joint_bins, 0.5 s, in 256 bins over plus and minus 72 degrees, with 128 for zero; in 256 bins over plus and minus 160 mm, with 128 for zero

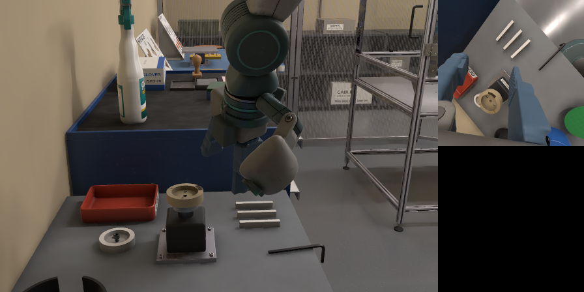R joints 28 27 125 -48 20 -26, 438 -284 104, 10 -34 -94, -67 67 -31, 74. Torso joints 228. Camera 354 342 392, 17 -92 -34, -98 -18 0

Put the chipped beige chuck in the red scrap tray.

125 127 125 119 126 61 209 128
